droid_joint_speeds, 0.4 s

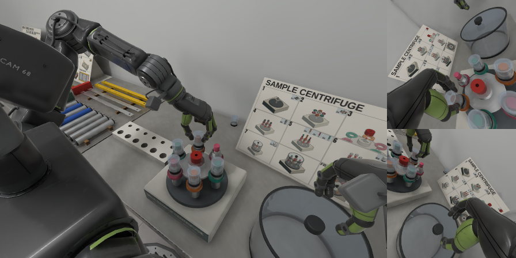R joints 121 91 -82 114 112 -89 -5, 341 -369 243, 0 0 -100, 81 58 0, 49, tips 15 15 124, 23 79 126, 6 79 125, -10 40 66, -21 39 60. L joints 133 26 -110 118 99 -43 41, 382 -31 187, 3 0 -100, -60 80 -2, 23, tips 16 -26 124, 24 -62 125, 7 -66 125, -10 -43 55, -22 -42 50. Torso joints 330. Base. Camera 67 -307 550, 57 54 -62, 67 -74 -3

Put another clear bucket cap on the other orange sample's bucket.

[0.00, 0.00, 0.00, 0.00, 0.00, 0.00, 0.00, 0.49, 0.000, 0.000, 0.000, 0.000, 0.000, 0.000, 0.000, 0.000, 0.000, 0.000, 0.000, 0.000, 0.000, 0.000, 0.000, -0.01, 0.00, -0.02, 0.03, -0.05, 0.02, 0.04, 0.92, -0.004, 0.002, 0.002, 0.000, 0.000, 0.000, 0.000, 0.000, 0.000, 0.000, 0.000, 0.000, 0.000, 0.000, 0.000, 0.000, 0.000, 0.000, 0.000]
